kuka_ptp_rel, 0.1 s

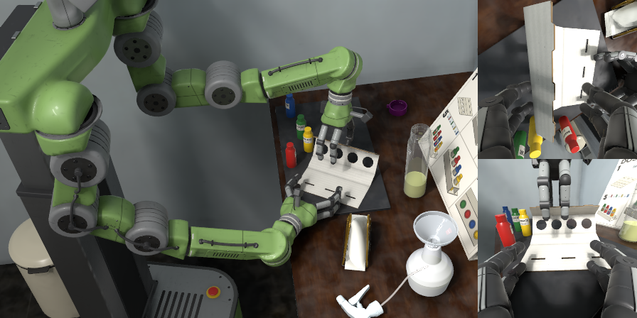R joints -16 -20 61 30 110 -64 1, 504 134 38, 32 93 -15, 95 -32 0, 100, tips 18 -58 146, 18 58 146, -18 56 146, -18 -60 146. L joints 12 4 73 25 66 -140 116, 538 242 82, -8 -23 -97, -32 -92 24, 74, tips 18 45 147, 18 -45 146, -18 -45 147, -18 45 147. Torso joints 632. Base. Camera 675 -1068 1358, -21 68 -70, 98 19 -11

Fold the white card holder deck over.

R: GRIP(99.9)
R: SET_ring({ring_x 0.0, ring_y 1.6, ring_z 0.0})
L: PTP_REL {A1 -0.71, A2 -1.13, A3 1.55, A4 -0.10, A5 0.20, A6 -0.04, A7 1.32}
L: GRIP(73.8)
